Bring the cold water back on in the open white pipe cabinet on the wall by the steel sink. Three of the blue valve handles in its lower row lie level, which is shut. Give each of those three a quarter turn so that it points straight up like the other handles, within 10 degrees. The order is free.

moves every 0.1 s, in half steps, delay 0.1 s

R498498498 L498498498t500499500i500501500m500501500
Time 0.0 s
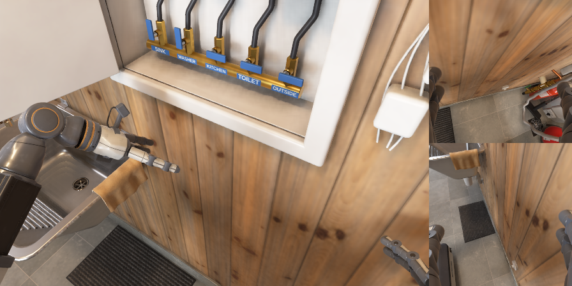C544 R557625300449552568579496562126t500425646i512574647m488574647e567599247 L464623366572565525556468423126t500575645i512426647m488426647e413594329

L500492498504500501500t500491500i500509500m500509500
L502486500510502503500t500488500i500512500m500512500
R500496498 L508472499525506509500t500489500i500511500m500511500
L512458502540510515500t500491500i500511500m500511500
L523438503557514521500t500493500i500511500m500511500
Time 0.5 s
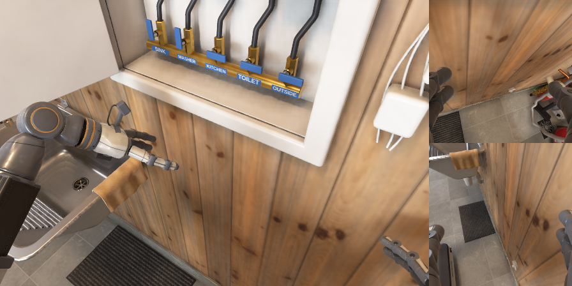C544 R558625300449552568579496562126t500425646i512574647m488574647e567599247 L466619366569564533554484417105t500562646i512439647m488439647e415591325

L527424507570518527500t500494500i500511500m500511500
L534412510579520532500t500494500i500511500m500511500
L538408513581520536500t500494500i500511500m500511500
L543408519580520538500t500493500i500511500m500511500
L547408524580518540500t500492500i500510500m500510500
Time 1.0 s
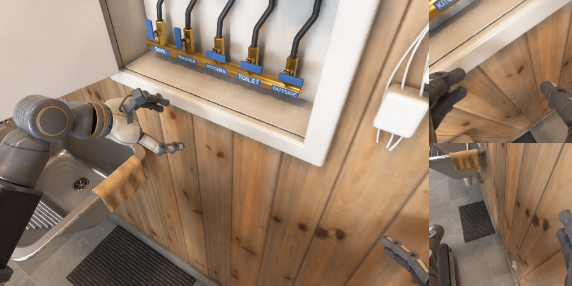C544 R558625300449552568579496562126t500425646i512574647m488574647e567599247 L474598370561551561534553422079t500553646i512456647m488456647e427580315

L551410532580518542500t500491500i500505500m500505500
L553416535580516544500t500491500i500504500m500504500
L551430538572512541500t500491500
L547444536561508536500t500501500i500503500m500503500
L536460530546506526500t500492499i500510499m500510499
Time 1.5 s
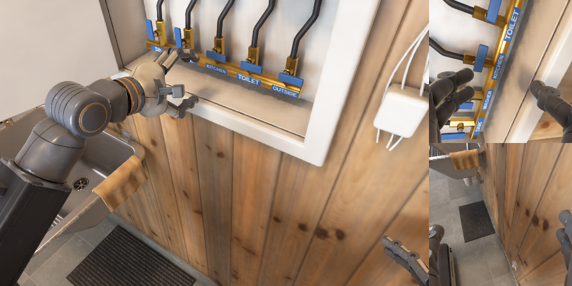C544 R558625300449552568579496562126t500425646i512574647m488574647e567599247 L486579379555529578501594465062t500541646i512462647m488462647e439575314

L525474519531504518500t500498499i500502499m500502499
L511486509517502508500t500489498i500506499m500506499
Lt500499500i500495500m500495500
L498498498502500500500t500501500
hold
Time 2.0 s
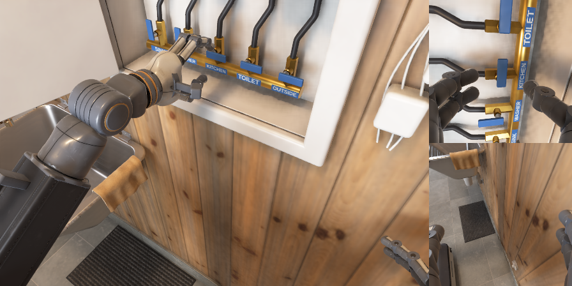C544 R558625300449552568579496562126t500425646i512574647m488574647e567599247 L491575383555519582489598484052t500535645i512466646m488466646e445576316

hold
hold
hold
L496496499
L494494499
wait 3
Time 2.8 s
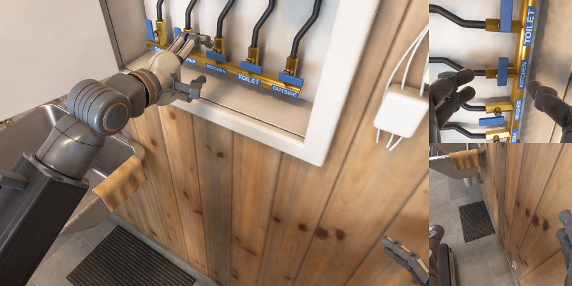C544 R558625300449552568579496562126t500425646i512574647m488574647e567599247 L491574383555519582489598484058t500538645i512463646m488463646e444576316

L505500505t500495500i500505500m500505500
L512504515t500488500i500512500m500512500
L521508523
L524508527t500489500i500512500m500512500
L526508529500502500500t500489500i500512500m500512500
L524508529t500495500i500504500m500504500
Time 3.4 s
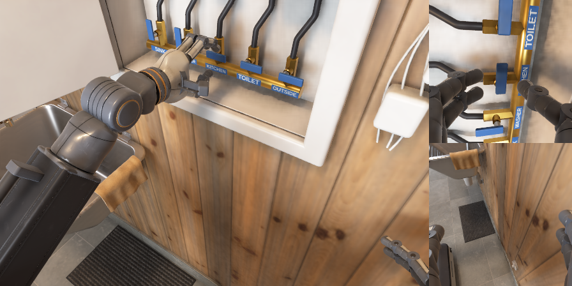C544 R558625300449552568579496562126t500425646i512574647m488574647e567599247 L495576387555519582489598484036t500527645i512474646m488474646e448577320

L517506524t500494499i500505499m500505499
L510502517t500498500i500503500m500503500
L505498507497498494500t500496500i500504500m500504500
L500494502492496487500t500497501i500504501m500504501
L498490498483494474500t500494498i500504499m500504499
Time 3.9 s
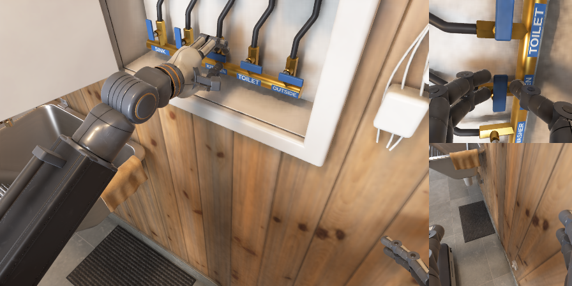C544 R558625300449552568579496562126t500425646i512574647m488574647e567599247 L499578393555519581490598483020t500519645i512482646m488482646e452578326

L496486501475492463500t500486494i500511496m500511496
L494482501467488450500t500499500i500501500m500501500
L490476501460486441500i500498501m500499501
L486474504457484433500t500497499i500498501m500502500
L485476508455484431500t500491497i500502499m500505498
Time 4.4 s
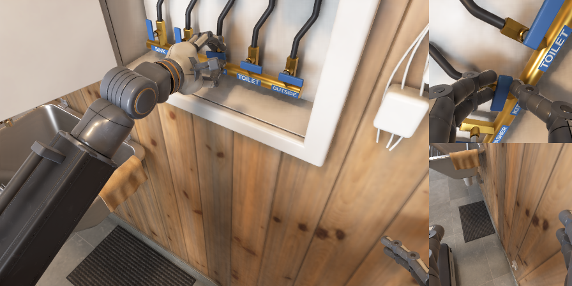C544 R558625300449552568579496562126t500425646i512574647m488574647e567599247 L499575393555520581526588461017t500520646i512487646m488485646e451575326

L483480508455484431500t500494499i500499501m500500501
L479484511455484431500t500494499m500498501
L477488513457484433500t500494499
L478492515457484435500t500492498i500499500m500499500
L479496513463486444500t500490498
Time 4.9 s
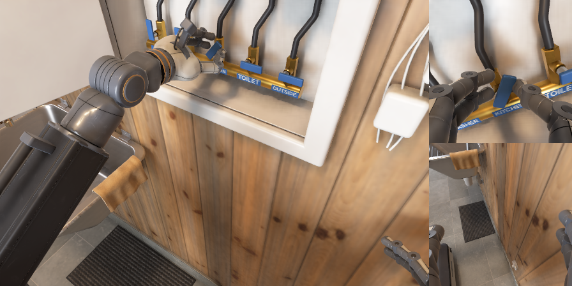C544 R558625300449552568579496562126t500425646i512574647m488574647e567599247 L495572395556519581575531441019t500522647i512485647m488485647e448572329

L483500512468488454500t500489497
L485502510478490469500
L487502508487494479500t500490496
L491502507495496491500t500490496
Lt500490496
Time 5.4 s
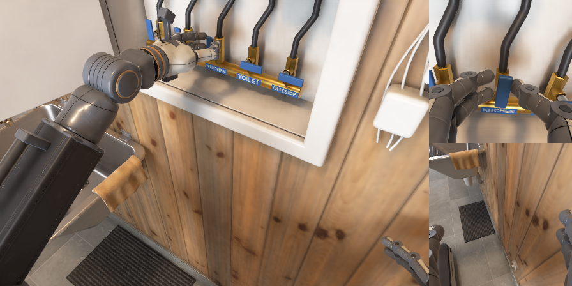C544 R558625300449552568579496562126t500425646i512574647m488574647e567599247 L493571396556519581583494444016t500518646i512485646m488485647e446573330

L493502505t500490496
Lt500490496
hold
L486500500t500499497i500491500m500491500
L480498488t500510498i500483500m500483500
L479496477505502509500t500513498i500483500m500483500
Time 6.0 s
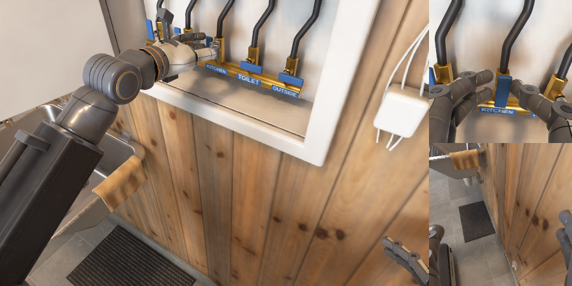C544 R558625300449552568579496562126t500425646i512574647m488574647e567599247 L492571396555519581583493445026t500521645i512479647m488479647e446573329

L487496465513504521500t500512499
L505498461522508533500t500509501
L521502461532512548500
R498498500 L534504463540514561500
L540508467545516569500t500501501
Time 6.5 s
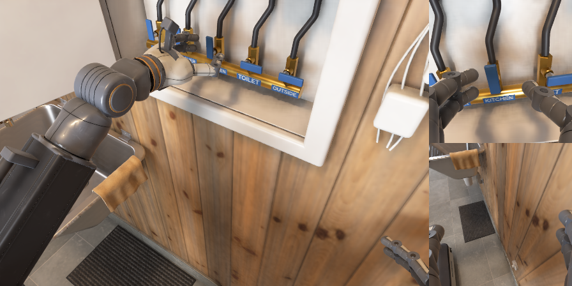C544 R558625300449552568579496562126t500425646i512574647m488574647e567599247 L494572387555519581575532442050t500534645i512467647m488467647e447573321

L544508466548518572500
L546508466550518572500
L546508466550518572500
L546510468550518572500
R498496498 L541508471545516569500
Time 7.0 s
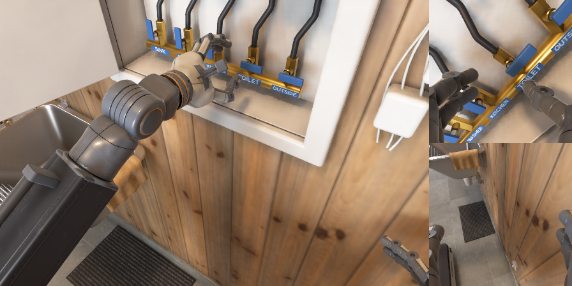C544 R558625301449552568579496562126t500425646i512574647m488574647e567599247 L506575379555519581527588461050t500534645i512467647m488467647e457576314

L535506473540514559500
L525504479530510545500
L518502484520508530500
L509500491512504517500
L501498496505502507500
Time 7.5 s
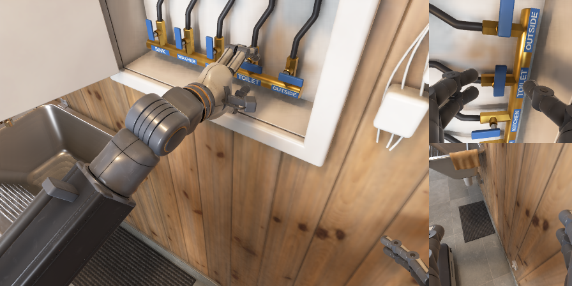C544 R558625301449552568579496562126t500425646i512574647m488574647e567599247 L513576375555519581491598483050t500534645i512467647m488467647e462577311

hold
hold
hold
L503498508t500492500i500508500m500509500
L508500517t500488500i500512500m500512500
L511502525t500488500i500512500m500512500
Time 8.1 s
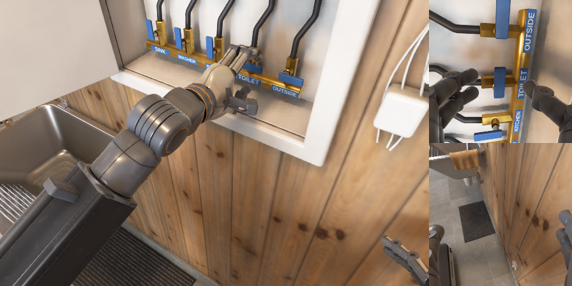C544 R557625300449552568579496562126t500425646i512574647m488574647e567599247 L513577376555519581489598484044t500531646i512470647m488470647e464577312

L512502527t500488500i500512500m500512500
L509502523500500498500t500496499i500503499m500504499
L508500517t500489496i500509497m500509497
L503498508497498494500t500498500i500501500m500502500
L500494502492496487500t500491497i500507498m500507498
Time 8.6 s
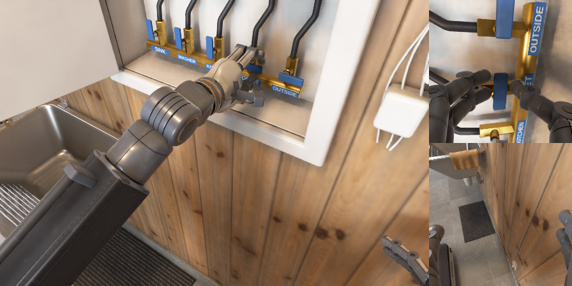C544 R557625301449552568579496562126t500425646i512574647m488574647e567599247 L516578381555519581490598484019t500518644i512482646m488483646e466578317

L498488498483494474500t500486495i500511497m500511497
L496484499475492463500t500483493i500512496m500513495
L492478499467488450500t500485494i500508498m500511496
L490476501460486441500t500487495i500505499m500509497
L486476504457484433500t500489496i500503499m500507498
